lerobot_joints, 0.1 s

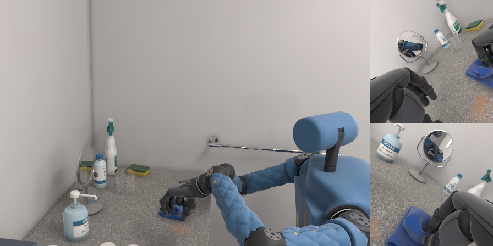R joints 66 19 -51 116 8 -109 64, 593 -109 41, 30 -2 -95, 92 -23 30, 0, tips 16 35 123, 24 52 125, 6 52 126, -13 48 121. L joints 111 40 -86 111 64 -65 54, 587 86 119, 19 -9 -98, -89 41 -21, 36, tips 17 -21 123, 26 -73 125, 6 -73 125, -15 -73 121. Torso joints 259. Camera 484 1166 737, 8 -96 -28, -99 -10 5
{"right_j1.pos": 65.9, "right_j2.pos": 19.3, "right_j3.pos": -50.7, "right_j4.pos": 116.1, "right_j5.pos": 8.3, "right_j6.pos": -109.3, "right_j7.pos": 63.5, "right_grip.pos": 1, "right_thumb_x.pos": 16.4, "right_thumb_y.pos": 35.1, "right_thumb_z.pos": 123.3, "right_index_x.pos": 23.9, "right_index_y.pos": 51.9, "right_index_z.pos": 125.3, "right_middle_x.pos": 5.6, "right_middle_y.pos": 52.2, "right_middle_z.pos": 125.6, "right_ring_x.pos": -12.6, "right_ring_y.pos": 48.0, "right_ring_z.pos": 121.2, "left_j1.pos": 111.1, "left_j2.pos": 39.6, "left_j3.pos": -86.1, "left_j4.pos": 111.1, "left_j5.pos": 64.2, "left_j6.pos": -65.1, "left_j7.pos": 54.1, "left_grip.pos": 38, "left_thumb_x.pos": 16.7, "left_thumb_y.pos": -20.6, "left_thumb_z.pos": 123.5, "left_index_x.pos": 25.9, "left_index_y.pos": -73.1, "left_index_z.pos": 124.7, "left_middle_x.pos": 5.6, "left_middle_y.pos": -73.3, "left_middle_z.pos": 124.6, "left_ring_x.pos": -14.9, "left_ring_y.pos": -73.0, "left_ring_z.pos": 121.2, "t1.pos": 259.3}

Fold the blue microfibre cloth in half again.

{"right_j1.pos": 65.9, "right_j2.pos": 19.4, "right_j3.pos": -50.7, "right_j4.pos": 116.1, "right_j5.pos": 8.3, "right_j6.pos": -109.2, "right_j7.pos": 63.5, "right_grip.pos": 0, "right_thumb_x.pos": 18.9, "right_thumb_y.pos": 51.6, "right_thumb_z.pos": 116.8, "right_index_x.pos": 23.4, "right_index_y.pos": 42.9, "right_index_z.pos": 120.8, "right_middle_x.pos": 5.6, "right_middle_y.pos": 50.2, "right_middle_z.pos": 122.6, "right_ring_x.pos": -13.2, "right_ring_y.pos": 52.5, "right_ring_z.pos": 121.2, "left_j1.pos": 111.1, "left_j2.pos": 39.6, "left_j3.pos": -86.1, "left_j4.pos": 111.1, "left_j5.pos": 64.2, "left_j6.pos": -65.1, "left_j7.pos": 54.1, "left_grip.pos": 38, "left_thumb_x.pos": 16.8, "left_thumb_y.pos": -21.0, "left_thumb_z.pos": 123.5, "left_index_x.pos": 25.8, "left_index_y.pos": -73.2, "left_index_z.pos": 124.7, "left_middle_x.pos": 5.6, "left_middle_y.pos": -72.9, "left_middle_z.pos": 124.5, "left_ring_x.pos": -14.7, "left_ring_y.pos": -72.3, "left_ring_z.pos": 121.2, "t1.pos": 259.3}
